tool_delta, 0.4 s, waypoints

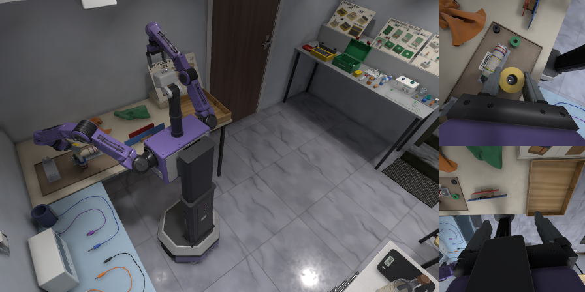R -349 847 1490, 0 100 0, 70 0 72, 94. L -802 1169 1028, 36 82 46, 79 0 -61, 46. Base. Camera 1372, 4 73 68, 100 -6 0

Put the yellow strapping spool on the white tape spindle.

R500500500 L478499529500500500490 B500500500
